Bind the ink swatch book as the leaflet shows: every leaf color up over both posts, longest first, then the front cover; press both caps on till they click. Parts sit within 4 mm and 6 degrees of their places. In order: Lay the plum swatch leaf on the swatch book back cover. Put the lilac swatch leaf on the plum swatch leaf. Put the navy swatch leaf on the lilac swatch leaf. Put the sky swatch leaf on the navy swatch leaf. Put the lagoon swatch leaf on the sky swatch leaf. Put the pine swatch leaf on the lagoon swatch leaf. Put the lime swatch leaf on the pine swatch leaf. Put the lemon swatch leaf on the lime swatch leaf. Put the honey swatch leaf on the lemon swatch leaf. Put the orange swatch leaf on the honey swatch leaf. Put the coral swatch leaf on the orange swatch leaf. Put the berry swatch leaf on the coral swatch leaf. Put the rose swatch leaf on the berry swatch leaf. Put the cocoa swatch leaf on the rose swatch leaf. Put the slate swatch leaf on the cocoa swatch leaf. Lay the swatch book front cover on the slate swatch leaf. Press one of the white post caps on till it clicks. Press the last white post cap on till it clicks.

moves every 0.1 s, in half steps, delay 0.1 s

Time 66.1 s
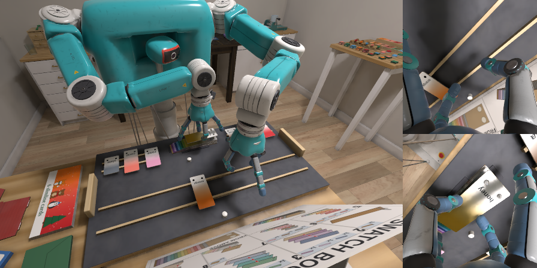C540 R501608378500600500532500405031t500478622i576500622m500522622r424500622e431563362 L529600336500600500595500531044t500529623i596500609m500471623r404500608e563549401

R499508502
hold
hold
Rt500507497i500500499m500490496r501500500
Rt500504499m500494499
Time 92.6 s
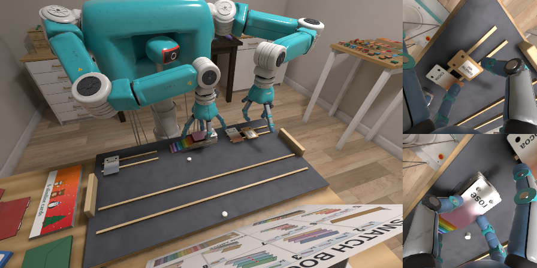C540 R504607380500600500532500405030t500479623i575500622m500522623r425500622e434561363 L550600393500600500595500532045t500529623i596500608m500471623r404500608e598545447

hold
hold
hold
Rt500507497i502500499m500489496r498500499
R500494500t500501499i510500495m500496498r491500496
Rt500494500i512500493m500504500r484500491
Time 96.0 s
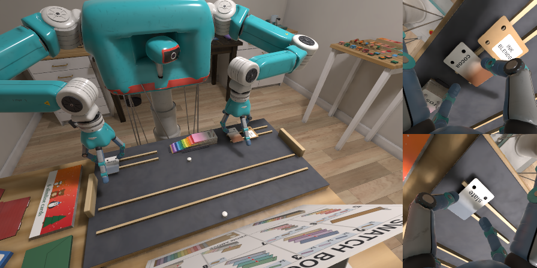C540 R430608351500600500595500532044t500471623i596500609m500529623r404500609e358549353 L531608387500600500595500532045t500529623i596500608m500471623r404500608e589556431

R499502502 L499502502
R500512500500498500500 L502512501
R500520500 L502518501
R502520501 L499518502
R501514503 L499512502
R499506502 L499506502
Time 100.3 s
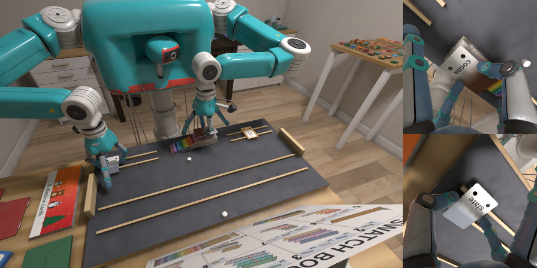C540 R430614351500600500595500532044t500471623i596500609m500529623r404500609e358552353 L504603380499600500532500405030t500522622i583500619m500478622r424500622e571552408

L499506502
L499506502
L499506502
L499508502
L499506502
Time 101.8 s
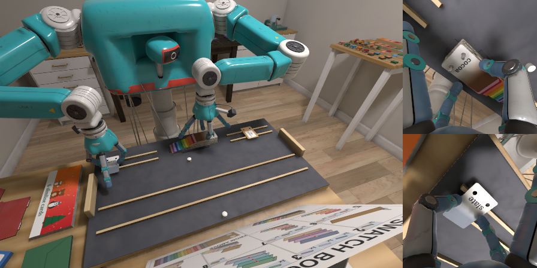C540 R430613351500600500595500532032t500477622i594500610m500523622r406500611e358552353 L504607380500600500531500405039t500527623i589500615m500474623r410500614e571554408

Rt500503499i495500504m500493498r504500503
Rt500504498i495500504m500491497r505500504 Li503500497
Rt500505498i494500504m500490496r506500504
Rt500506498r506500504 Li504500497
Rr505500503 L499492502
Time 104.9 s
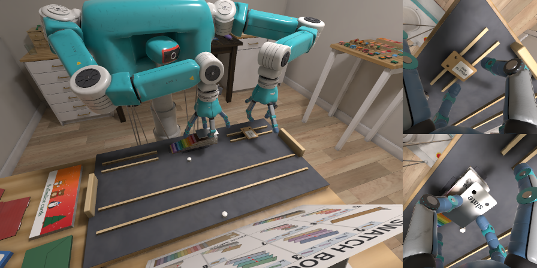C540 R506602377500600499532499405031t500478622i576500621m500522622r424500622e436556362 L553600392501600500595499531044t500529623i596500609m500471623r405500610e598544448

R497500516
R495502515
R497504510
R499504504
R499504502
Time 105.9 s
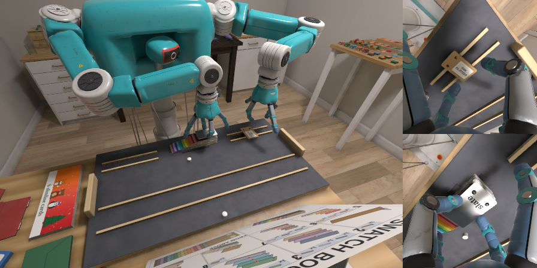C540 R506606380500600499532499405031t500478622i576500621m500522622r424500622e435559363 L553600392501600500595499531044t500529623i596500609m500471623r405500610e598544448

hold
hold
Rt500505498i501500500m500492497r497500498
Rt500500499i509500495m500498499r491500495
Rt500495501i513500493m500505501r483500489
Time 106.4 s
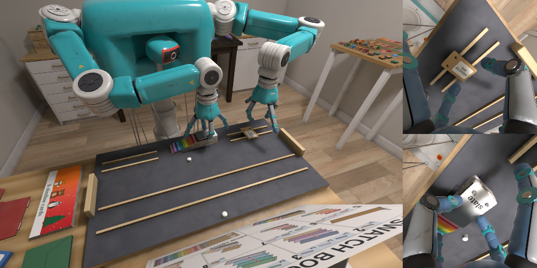C540 R506607380500600499532499405031t500478622i577500621m500522622r423500621e435559363 L553600392501600500595499531044t500529623i596500609m500471623r405500610e598544448

Rt500493501i515500490m500507501
Ri513500491m500508501r489500492
Ri508500494m500505501r493500494
Ri505500496m500502501
hold
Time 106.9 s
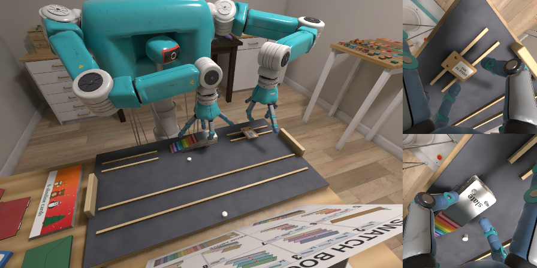C540 R506607380500600499532499405045t500471623i595500610m500529623r406500610e435559363 L553600392501600500595499531044t500529623i596500609m500471623r405500610e598544448

R500492500i501500499 L494502500
R500486500 L482512497
R485476495500494500500 L475524492
R459462490500484500500 L471532491
R427464478500472500500e438474450 L473530494499500502500
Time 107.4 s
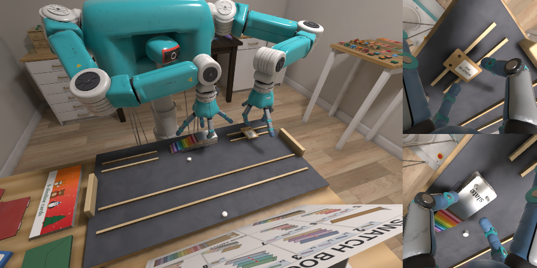C540 R504603379500600499535499406045t500471623i596500608m500529623r404500608e434558362 L550604390501600500595499532044t500529623i596500609m500471623r405500610e597547445

R395480468499462502500e406474439 L480522496e493514487
R376492462499454502500e384486443 L490510499
R370496460502450501500 L494500498
R370496460501450503500
R373490459499452502500 L499496502
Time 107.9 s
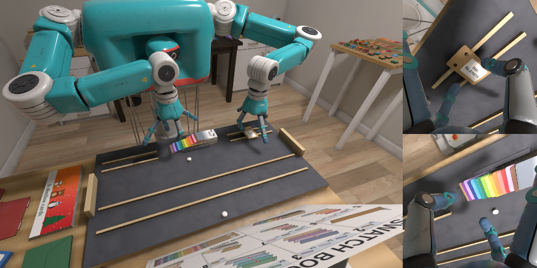C540 R474600370501600499568499427045t500471623i596500608m500529623r404500608e409554349 L546608389500600500595500531044t500529623i596500609m500471623r405500610e595551442

R383488464499456502500
R402488472502462501500
R429490480501472503500
R454490486499484502500
R477492493500492500500
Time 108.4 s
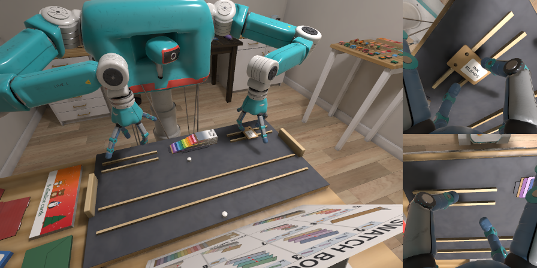C540 R449598362500600499589500454045t500471623i596500608m500529623r404500608e379551346 L546608389500600500595500531044t500529623i596500609m500471623r405500610e595551442

R490496499500496500500
R497498501
hold
hold
L499502502
L499512502
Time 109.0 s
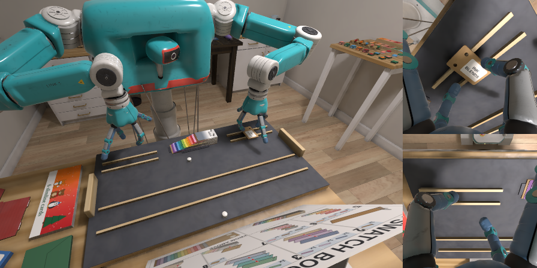C540 R447597361500600500590500456045t500471623i596500608m500529623r404500608e376550347 L546608389500600500595500531044t500529623i596500609m500471623r405500610e595551442

L502518501
L502518501
L500514500498498499500
L497506501
L499500502
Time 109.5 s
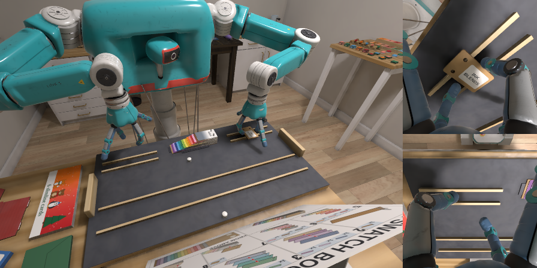C540 R447597361500600500590500456045t500471623i596500608m500529623r404500608e376550347 L546613389500600500595500532044t500529623i596500609m500471623r405500610e595553443

hold
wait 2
Lt500492500m500508500
Lt500498499m500502499
Lt500495498i499500501m500508497r501500500
Lt500495498i497500503m500508497r502500502
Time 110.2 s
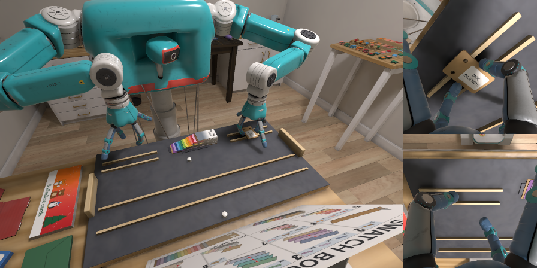C540 R447597361500600500590500456045t500471623i596500608m500529623r404500608e376550347 L546613389500600499595500532039t500526623i596500609m500473623r405500610e595553443

Li496500504r503500503
Li496500504m500506499r502500502
Lt500496499i496500503m500506498r503500502
L499496502i496500503m500507498r503500502
L499488502t500495498i496500503m500509497r503500502
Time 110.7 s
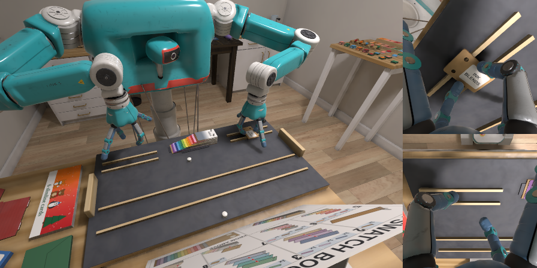C540 R447597361500600500590500456045t500471623i596500608m500529623r404500608e376550347 L546613389500600499595500532031t500522622i591500613m500478622r409500613e595553443

L499478502i494500504r502500501
L490460499500512500500
L472436496500530500500i496500503m500509496r499500500
L448434492500554500500i496500502
L427458492500580500500
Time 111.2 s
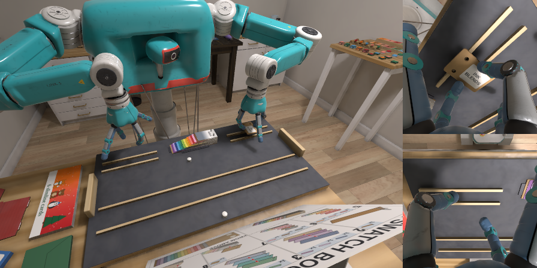C540 R447597361500600500590500456045t500471623i596500608m500529623r404500608e376550347 L542603389500600499598500518031t500523622i584500618m500478622r417500619e594549438

L413482490500594500500i499500500r499500500
L409496489500598500500i497500501r501500501
L410498487501598498500i496500502r501500501
L410498487500598500500
L418498489500590500500i496500502
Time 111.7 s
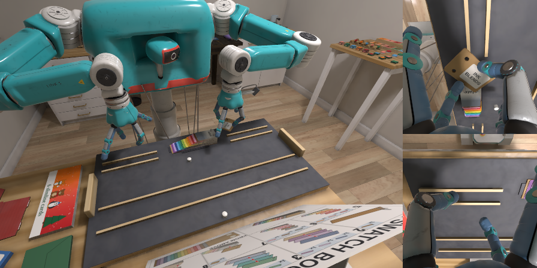C540 R447597361500600499590500456045t500471623i596500608m500529623r404500608e376550347 L519600385500600500577500436031t500523622i579500620m500479622r416500618e581552417

L433502494500574500500
L449504497500556500500
L468508496500536500500
L484508499499518502500
L494502500499506502500
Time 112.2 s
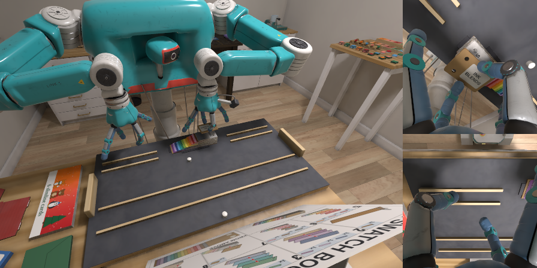C540 R447597361500600500590500456045t500471623i596500608m500529623r404500608e376550347 L505602383500600500533500405031t500523622i576500622m500479622r417500619e573553409

hold
hold
hold
L504496495
L506498487
L504498487
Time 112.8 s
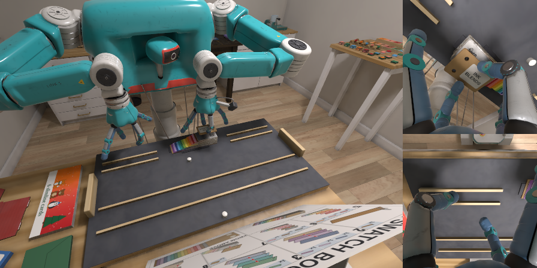C540 R447597361500600500590500456045t500471623i596500608m500529623r404500608e376550347 L505603382500600500532500405031t500523622i576500622m500479622r417500619e573553409

L502500494
L501502498
L500504500
L499504502
L499506502
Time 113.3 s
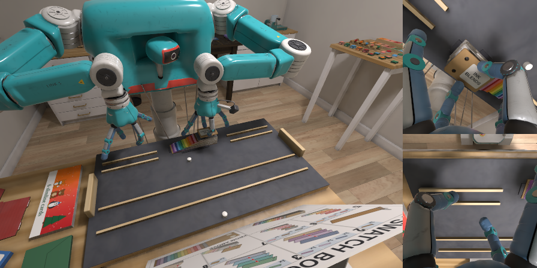C540 R447597361500600500590500456045t500471623i596500608m500529623r404500608e376550347 L506604381499600500532500405031t500523622i576500622m500479622r417500619e573553409

L499506502
L499504502
hold
hold
hold
hold
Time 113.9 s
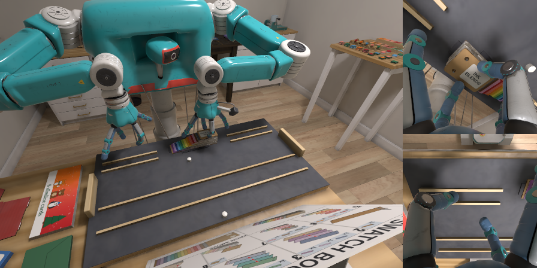C540 R447597361500600500590500456045t500471623i596500608m500529623r404500608e376550347 L506606381500600500532500405031t500523622i576500622m500479622r417500619e572554409

Lt500495498i502500499m500507497r498500498
Lt500500499i510500495m500501499r496500497
L499494502t500505501i514500492m500494501r491500494
Lt500509502i514500491m500489503r490500493
Li510500493r492500494
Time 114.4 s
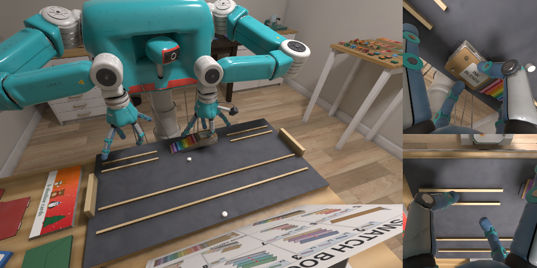C540 R447597361500600500590500456045t500471623i596500608m500529623r404500608e376550347 L506606381499600500532500405036t500526622i588500615m500476622r412500616e572554409

Lt500503501i508500493r496500497
Lr496500496
Lr495500496
L499492502i503500497r497500497
L499486502i503500497
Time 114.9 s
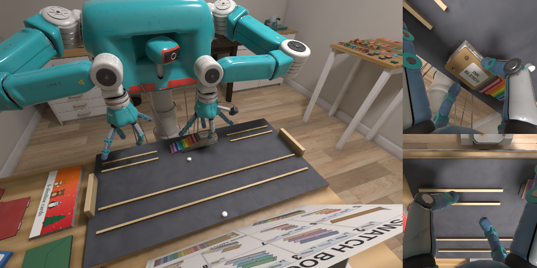C540 R447597361500600500590500456045t500471623i596500608m500529623r404500608e376550347 L506605381499600500532500405044t500529623i593500612m500472623r407500611e572554409

L499478502r497500497
L499468502r498500498
L499470502r498500498
L500482500
L499492502r498500498
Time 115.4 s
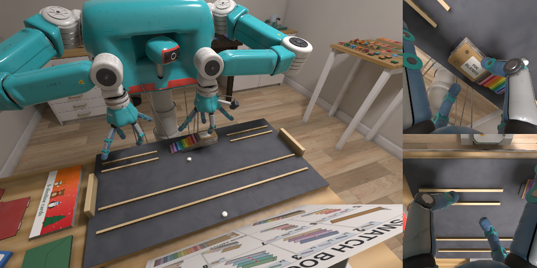C540 R447597361500600500590500456045t500471623i596500608m500529623r404500608e376550347 L506600381499600500532500405044t500529623i592500612m500472623r408500612e573551409

L499492502r498500498
L499492502
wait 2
Lm500499500r493500493
Lt500506502i501500499m500493502r496500496
Lt500520504i493500504m500479504r504500502
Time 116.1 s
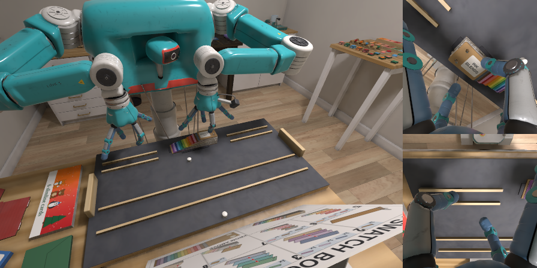C540 R447597361500600500590500456045t500471623i596500608m500529623r404500608e376550347 L506599381499600500532500405045t500529623i592500612m500471623r409500613e573551408

Lt500533502i486500509m500466502r514500508
Lt500535498i483500509m500464498r517500509
Li489500505m500474496r512500505
Lt500513497
hold
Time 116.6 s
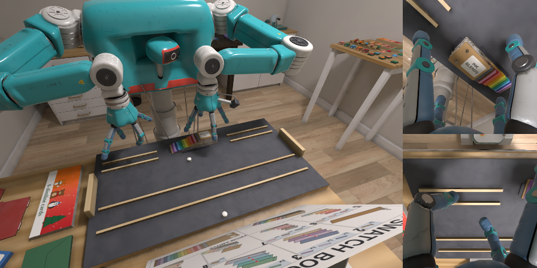C540 R447597361500600500590500456045t500471623i596500608m500529623r404500608e376550347 L506599381500600500532500405126t500570624i572500625m500430624r428500625e573551408

hold
L487484481500480500500t500496500i497500500m500504500r503500500
L473476458500458500500t500487500i488500500m500512500r512500500
L456494434500436500500m500512500
L445520420500422500500t500491499i491500499m500510499r510500499
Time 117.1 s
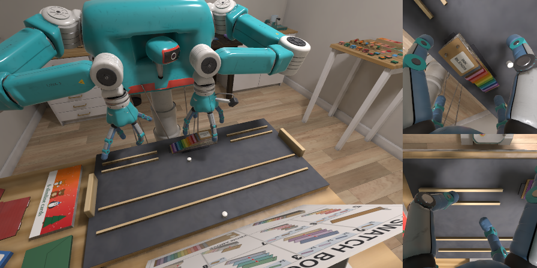C540 R447597361500600499590500456045t500471623i596500608m500529623r404500608e376550347 L502597375499600500550500414115t500565624i564500624m500436624r436500624e569550405

L448534423499426497500t500494499i491500499m500511499r510500499
L459534437498440499500t500494500i490500500m500511500r511500500
L471526458498458499500t500494500i489500500m500512500r512500500
L484516476498474499500t500494500i489500500m500513500r512500500
L492504491t500493500i489500500m500512500r512500500
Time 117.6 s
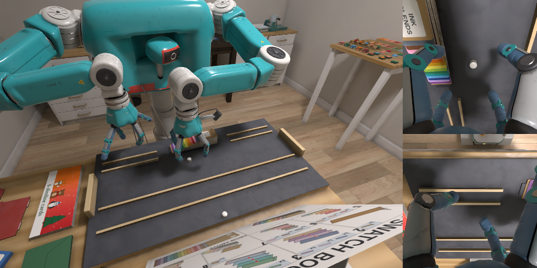C540 R447597361500600500590500456045t500471623i596500608m500529623r404500608e376550347 L491605358500600500588500453088t500554623i550500623m500452623r452500623e553555397

Lt500492500i488500500m500512500r512500500
L499496502t500491500i488500500m500512500r512500500
L500496500500500500500t500491500i488500500m500512500r512500500
Lt500489500i487500500m500512500r512500500
L499496502t500488500i487500500m500512500r512500500
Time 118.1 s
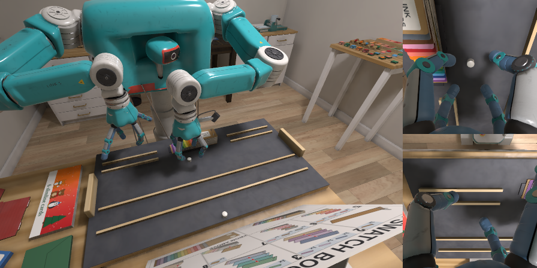C540 R447597361500600500590500456045t500471623i596500608m500529623r404500608e376550347 L491606357500600500589500455058t500541623i533500624m500470623r469500623e551555396

Lt500488500i488500500m500507500r508500500
Lt500487500i494500500m500505500r506500500
Lt500487500i495500500m500504500r504500500
Lt500497499i493500498m500507498r507500498
L499502502t500500499i498500500m500501500r502500500
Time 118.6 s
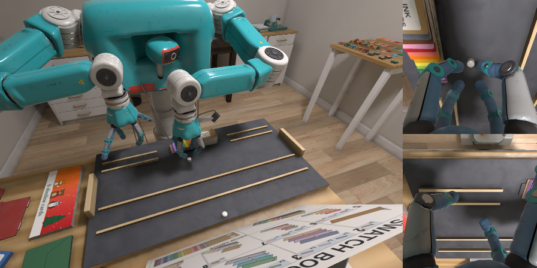C540 R447597361500600500590500456045t500471623i596500608m500529623r404500608e376550347 L491606357500600500589500455027t500521623i519500623m500481623r481500623e551555396

L502518501499500502500t500497499i497500499m500502499r502500499
L503532499t500492498i494500497m500506497r506500497
L504534499t500490497i489500494m500511495r511500495
L502528501t500500501i503500501m500498501r497500501
L499516502t500503502r494500503
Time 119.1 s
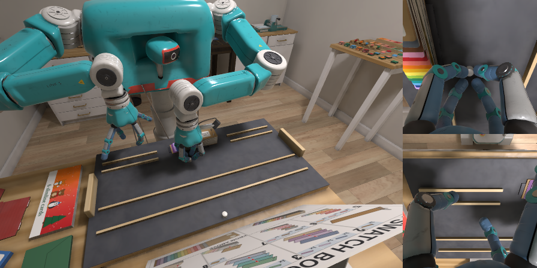C540 R447597361500600500590500456045t500471623i596500608m500529623r404500608e376550347 L491613357499600500589500455012t500515621i511500620m500489620r489500620e551558398

L499506502
L499500502
L499498502
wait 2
Lt500495500i495500500m500504500r505500500
hold
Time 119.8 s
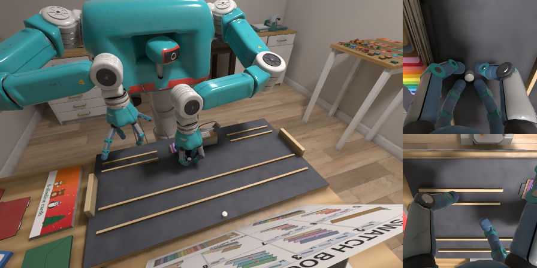C540 R447597361500600500590500456045t500471623i596500608m500529623r404500608e376550347 L491615357500600500589500455023t500519623i518500623m500482623r482500623e551560398

Lt500495500i495500500m500504500r505500500
Lt500495500i494500500m500504500r506500500
Lt500495500m500504500
Lm500505500
Lt500498498i495500497m500504498r505500497
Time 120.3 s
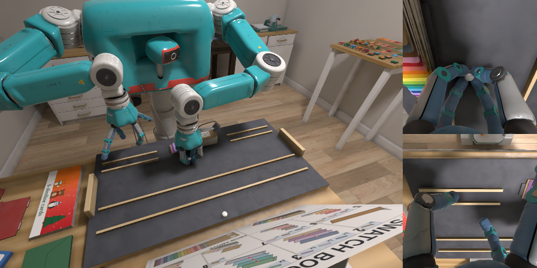C540 R447597361500600500590500456045t500471623i596500608m500529623r404500608e376550347 L491615357500600500589500455010t500511624i512500624m500487623r488500624e551560398

Lt500495496i490500494m500509495r510500494
Lt500494496i488500493m500510494r511500493
L499494502i489500494
L499488502
L499478502r510500495
